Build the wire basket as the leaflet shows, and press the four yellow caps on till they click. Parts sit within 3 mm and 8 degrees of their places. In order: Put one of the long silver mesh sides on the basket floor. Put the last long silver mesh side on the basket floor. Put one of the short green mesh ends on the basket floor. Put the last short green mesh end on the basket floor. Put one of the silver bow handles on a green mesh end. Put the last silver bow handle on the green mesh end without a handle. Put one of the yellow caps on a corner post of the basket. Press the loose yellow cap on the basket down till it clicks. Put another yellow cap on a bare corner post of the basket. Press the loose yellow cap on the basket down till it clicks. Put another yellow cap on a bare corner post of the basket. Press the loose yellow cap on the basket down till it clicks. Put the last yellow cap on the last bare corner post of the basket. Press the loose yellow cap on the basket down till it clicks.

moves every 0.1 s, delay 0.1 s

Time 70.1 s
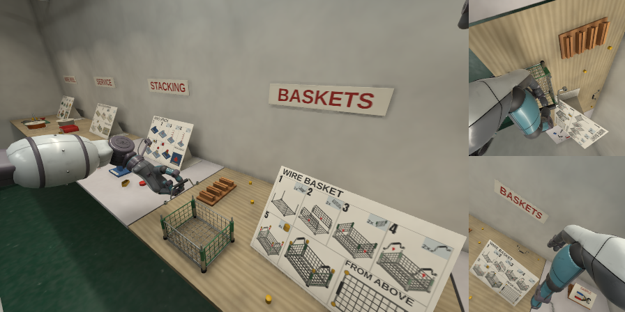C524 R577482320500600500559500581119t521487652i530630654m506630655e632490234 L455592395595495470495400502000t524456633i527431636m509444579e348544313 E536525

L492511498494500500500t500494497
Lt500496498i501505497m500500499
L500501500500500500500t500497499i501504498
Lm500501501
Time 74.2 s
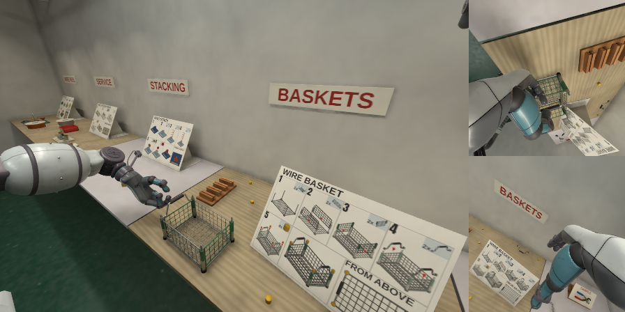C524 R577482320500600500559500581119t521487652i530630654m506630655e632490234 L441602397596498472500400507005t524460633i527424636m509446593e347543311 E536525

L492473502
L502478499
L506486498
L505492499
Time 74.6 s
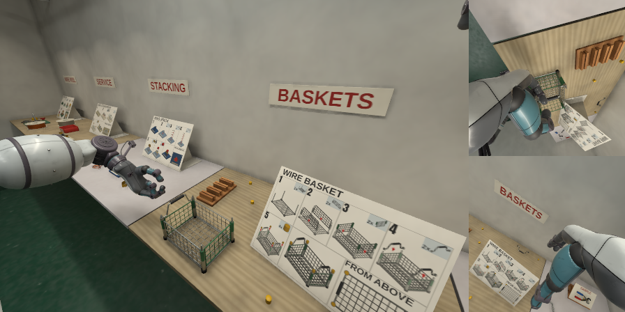C524 R577482320500600500559500581119t521487652i530630654m506630655e632491234 L439593397596498472500400507005t524460633i527424636m509446593e345543308 E536525

L502497500
hold
hold
hold
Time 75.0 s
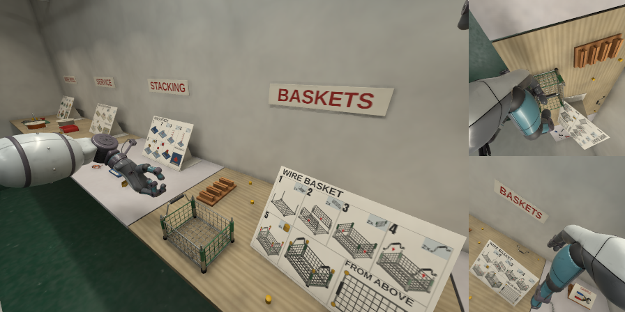C524 R577482320500600499559500581119t521487652i530630654m506630655e632491234 L440591397596498472500400507005t524460633i527424636m509446593e345543308 E536525

R500495499e499496500 L500496500e501490501
R499487498e498488499 L501487500e501476502
R498477497501500499500e497479497 L501478500501500500500e502464502
R498471497e496475497 L500471500e501460502
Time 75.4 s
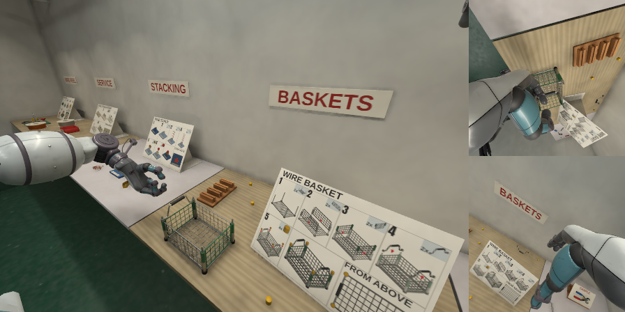C524 R578481321500600500559500581119t521487652i530630654m506630655e632492235 L440591398596498472500400507005t524460633i527424636m509446593e346542309 E536525

R499468498e494475499 L499468499e501461501
R499471499e495478499 L500471500500500499500e501467501
R500479500e497482498 L500478500e500473501
R500481501e497483498 L500481501e500475501
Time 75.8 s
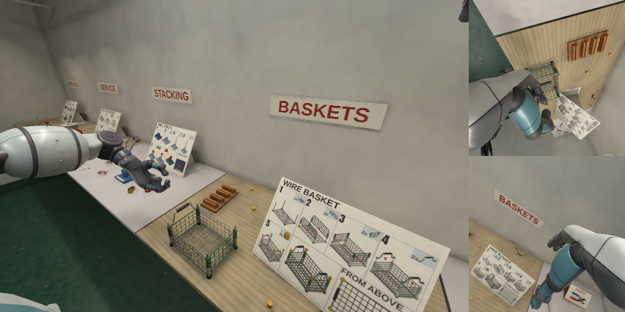C524 R580479323501600500559499581119t521487652i530630654m506630655e632492238 L443589402596497471499400506005t524460633i527424636m509446593e349537313 E536525

R501482501e497484498 L500482500e500475502
R502487502e498486497 L501486500500500501500e501476503
R503495504500500501500e500492497 L500494500e502481504
R503504504499500501500 L500503500499500501500e502490503
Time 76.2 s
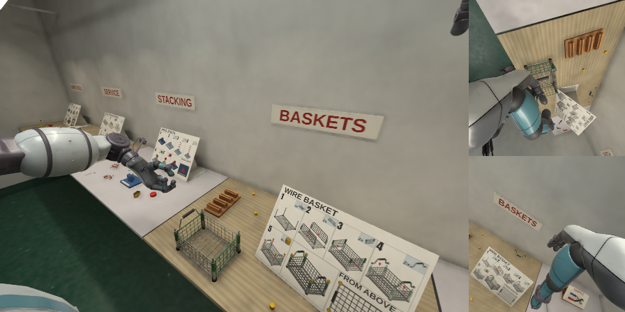C524 R583484329501600500559499581119t521487652i530630654m506630655e634496242 L446593406596497471499400506005t524460633i527424636m509446593e353538319 E536525

hold
hold
R499497500
hold
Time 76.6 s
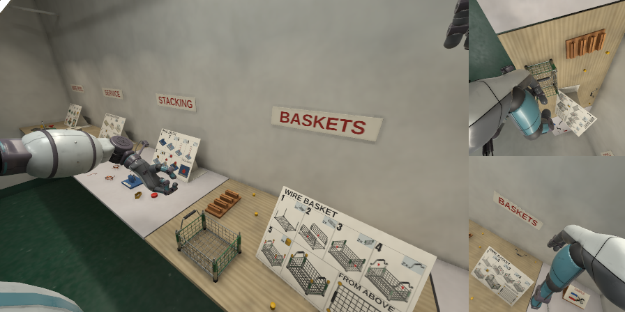C524 R585487330500600499559501581119t521487652i530630654m506630655e635497242 L447596407596498471500400507005t524460633i527424636m509446593e354537320 E536525

B500499502
B501498509
B504495520
B506492531
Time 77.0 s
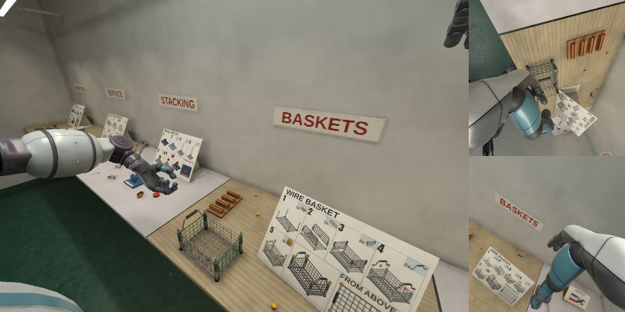C524 R585487330500600500559500581119t521487652i530630654m506630655e635497241 L447596407596498471500400507005t524460633i527424636m509446593e354537322 E536525

B508489542
B509487551
B511484560
B512483567
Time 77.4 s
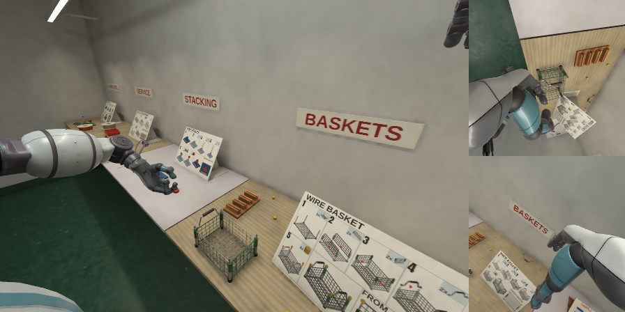C524 R585487330500600499559501581119t521487652i530630654m506630655e634497239 L447596407596498471500400507005t524460633i527424636m509446593e355537323 E536525

B514482573
B515481577
B515480580
B515479582
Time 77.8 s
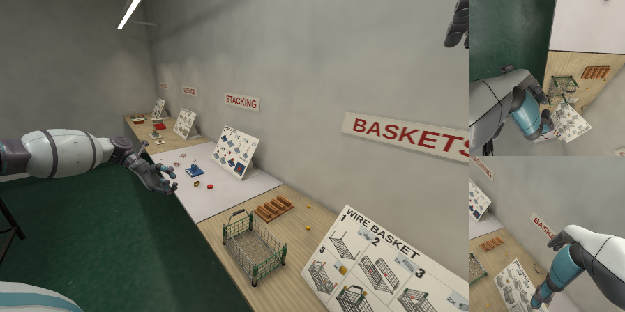C524 R585487330500600499559501581119t521487652i530630654m506630655e634497238 L447596407596498471500400507005t524460633i527424636m509446593e356537324 E536525

B515479581
B515480579
B514482575
B513483569
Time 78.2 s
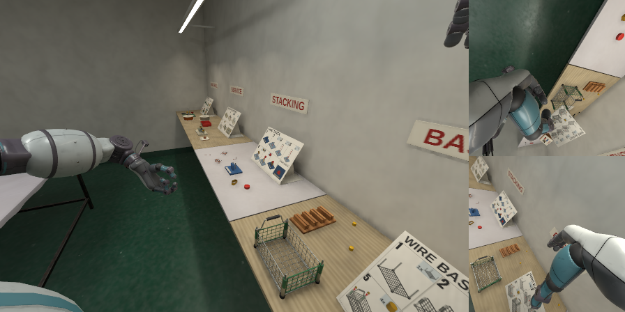C524 R585486330500600499559500581119t521487652i530630654m506630655e634497238 L447596407596498471500400507005t524460633i527424636m509446593e356537325 E536525

B512484562
B510486555
B508488546
B506491535
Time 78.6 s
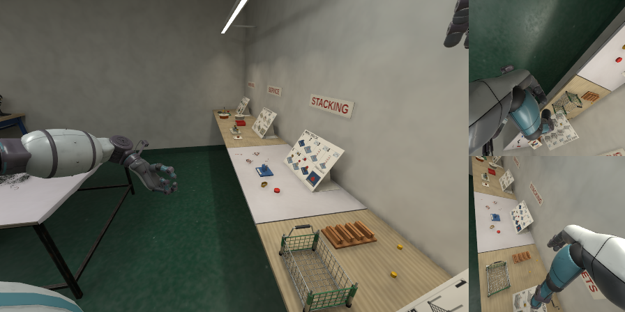C524 R585487330500600499559501581119t521487652i530630654m506630655e634497239 L447596407596498472500400507005t524460633i527424636m509446593e355537323 E536525

B504494524
B502497513
hold
hold
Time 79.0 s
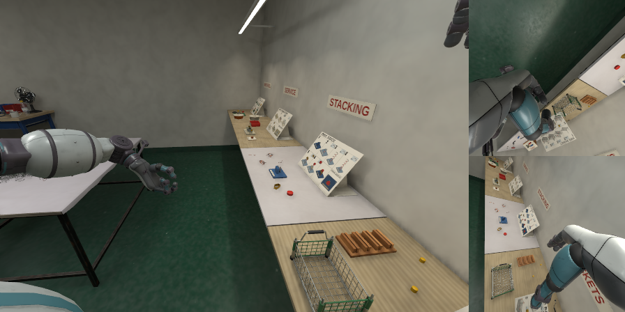C524 R585487330500600499559501581119t521487652i530630654m506630655e635497242 L447596407596498472500400507005t524460633i527424636m509446593e354537320 E536525

hold
hold
E498501
E484507
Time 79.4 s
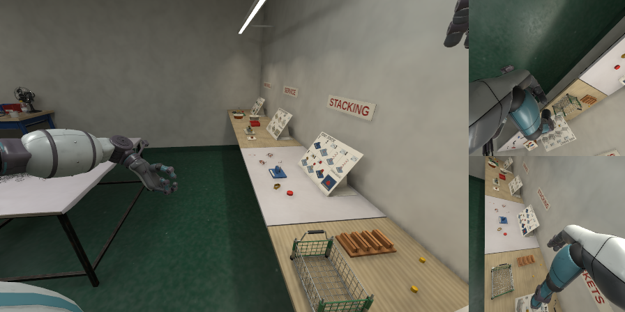C524 R585486330500600500559500581119t521487652i530630654m506630655e635497242 L447596407596498471500400507005t524460633i527424636m509446593e354537320 E536525

E457518
E423531
E391545
E367555
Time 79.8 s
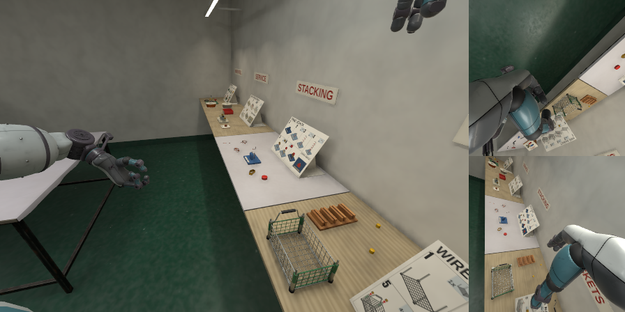C529 R564485345500600500542500591119t521487652i530630654m506630655e631496268 L414594393600498491498400506005t524460633i527424636m509446593e340535290 E525529

E355560
E356559
E370554
E395543
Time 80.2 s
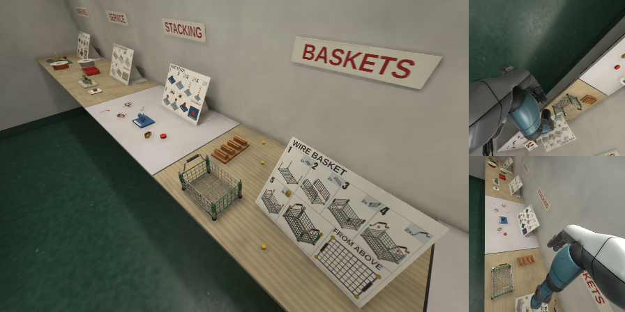C543 R491481362500600500483500599119t521487652i530630654m506630655e589492336 L339590317588498548495400504005t524460633i527424636m509446593e336531190 E491543

E430529
hold
hold
hold
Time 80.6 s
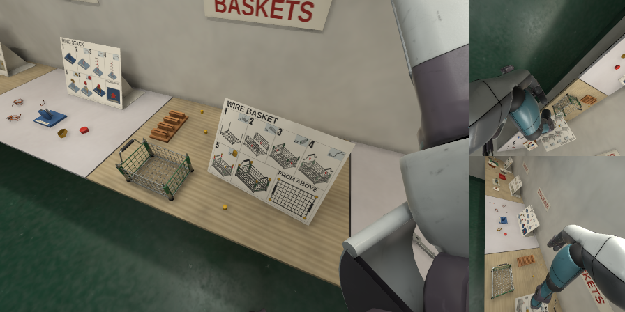C550 R453479354500600500455500589119t521487652i530630654m506630655e555490358 L322589266569498572494400503005t524460633i527424636m509446593e357530144 E473550

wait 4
Ri499500500m500498500
Ri497500500m500476498
Ri494500500m500446482
Ri493500499m502434454
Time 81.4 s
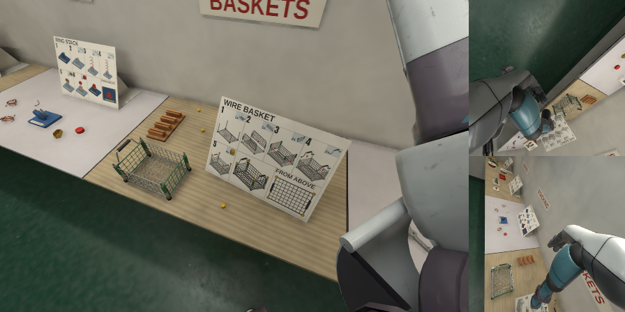C550 R452479353500600500454500589119t521486652i529630654m506623654e554490358 L322589264569498573494400503005t524460633i527424636m509446593e358530142 E473551

Rm503453449
Rm502480464
hold
Rm500499492
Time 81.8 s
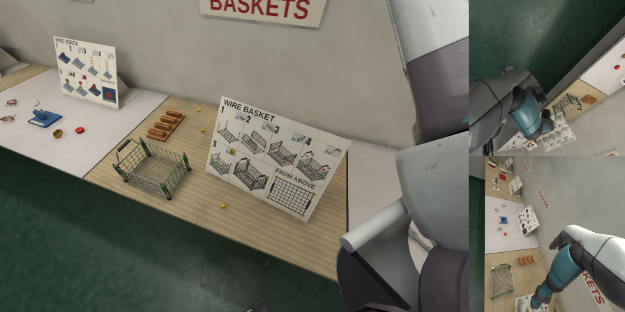C550 R452479353500600500454500589084t521486652i522626654m508555602e554490358 L322589264569498573494400503005t524460633i527424636m509446593e358530142 E473551

Ri499499500m500500494
R498501502t500503501i499496501m500500496
R494503505t500507501i500494500e502496498
R493512510t500510501i500493499e511496498
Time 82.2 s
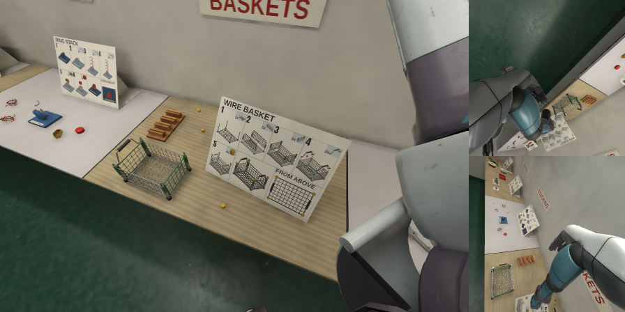C550 R452479353500600500454500589081t521487652i521621655m508554593e554490358 L322589264569498573494400503005t524460633i527424636m509446593e358530142 E473551

R495524515t500511500i500492499e519496498
R501535520t500510500i500492499e532498498
R508543524500501501500t500510500i500491500e539497496
R515547526500503501500t500510500i500490495e540504498
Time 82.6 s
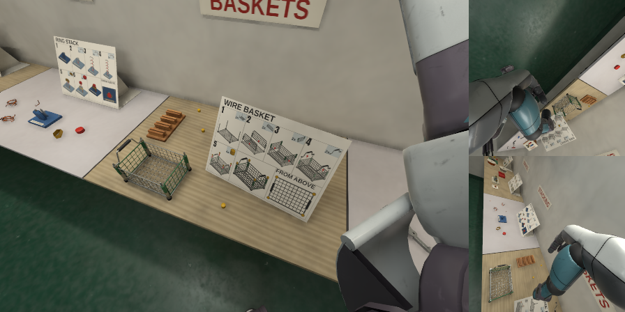C550 R450489359501600500454501589062t522500653i521611654m508554593e561488357 L322589264569498573494400503005t524460633i527424636m509446593e358530142 E473551

R518546525500505501500t500509499i501489490e533515503
R520546523500507501500t500510493i502490485e527522506
R521546522500508501500t502512485i503491486e527525506
R523544522500508501500t502510482i502492491e529524504
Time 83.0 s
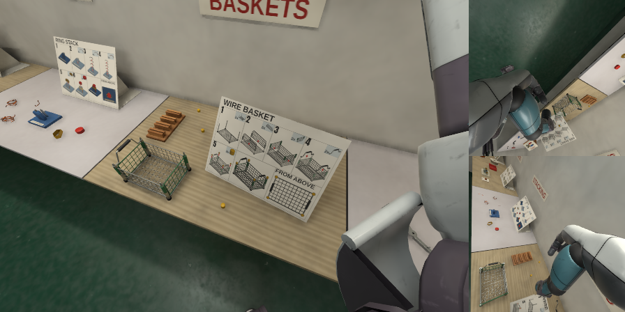C550 R457508369500600500460501592042t522513651i523596644m508554593e575493358 L322589264569498573494400503005t524460633i527424636m509446593e357530143 E473551

R526545522499508500500t502507487i502491496
R527540521500508501500t500506494i501494499
R528543521500508500500t500508498i501495500
R529542520500508500500t500509499i500495500
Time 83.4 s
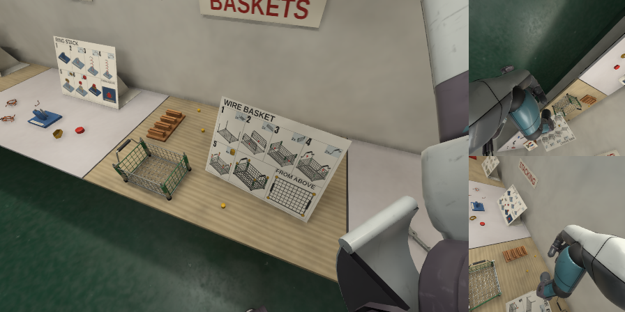C550 R467527378499600499471501596024t524525634i525585635m508554593e587504360 L322589264569498573494400503005t524460633i527424636m509446593e358530142 E473551

R529542519500508500500t500507500e529520496
R530542519500508500500t500502500i500497500
R531540519500509500500t500501500
R532541519500509500500t500502500
